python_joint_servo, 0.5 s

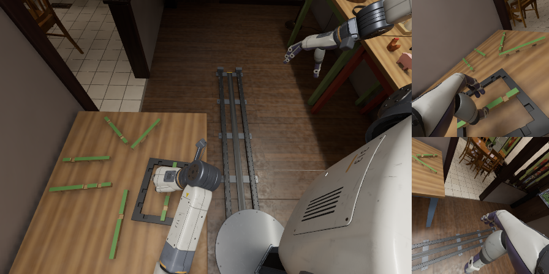R joints 8 144 -53 133 60 6 59, 338 -465 279, 0 0 -100, 100 0 0, 96, tips 15 -12 123, 21 106 124, 4 106 125, -13 107 122, -28 104 102. L joints 26 26 -60 118 -8 -105 89, 463 114 77, 12 -1 -99, -84 -53 -10, 29, tips 15 -25 124, 24 -69 126, 7 -69 125, -10 -41 61, -21 -39 57. Torso joints 744. Base. Camera 242 206 733, 31 -41 -86, -76 -64 3
right.servo_j([0.133, 2.521, -0.922, 2.313, 1.053, 0.098, 1.036])
right.gripper.move(0.096)
right.move_thumb(0.015, -0.012, 0.123)
right.move_index(0.021, 0.106, 0.124)
right.move_middle(0.004, 0.106, 0.125)
right.move_ring(-0.013, 0.107, 0.122)
right.move_little(-0.028, 0.104, 0.102)
left.servo_j([0.456, 0.457, -1.050, 2.065, -0.131, -1.836, 1.556])
left.gripper.move(0.029)
left.move_thumb(0.015, -0.025, 0.124)
left.move_index(0.024, -0.069, 0.126)
left.move_middle(0.007, -0.069, 0.125)
left.move_ring(-0.010, -0.041, 0.061)
left.move_little(-0.021, -0.039, 0.057)
torso.move(0.744)
base.move(0.000, 0.000, 0.000)

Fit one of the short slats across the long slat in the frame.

right.servo_j([0.113, 2.513, -0.917, 2.296, 1.052, 0.108, 1.040])
left.servo_j([0.463, 0.444, -1.051, 2.050, -0.131, -1.841, 1.551])
left.gripper.move(0.030)
left.move_index(0.023, -0.069, 0.126)
left.move_middle(0.006, -0.069, 0.126)
left.move_ring(-0.010, -0.041, 0.065)
left.move_little(-0.021, -0.039, 0.059)
base.move(0.006, -0.007, -0.009)
